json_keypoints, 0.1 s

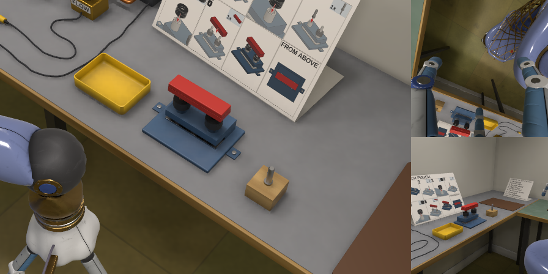R 207 -258 241, 0 0 -100, 0 100 0, 142, tips 0 -82 147, 71 41 147, -71 41 147. Base. Camera -75 -627 1104, 53 33 -78, 61 -79 8
{"arm": {"points": [206.6, -258.2, 361.1, 206.5, -339.2, 241.1, 206.5, -177.1, 241.1], "thumb": [0.0, -81.8, 146.7], "index": [70.7, 40.7, 146.8], "middle": [-70.7, 40.7, 146.8]}, "base": [0.0, 0.0, 0.000]}

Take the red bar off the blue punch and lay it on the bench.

{"arm": {"points": [206.5, -258.3, 361.2, 206.5, -339.3, 241.2, 206.5, -177.2, 241.2]}, "base": [8.2, 0.0, 0.000]}
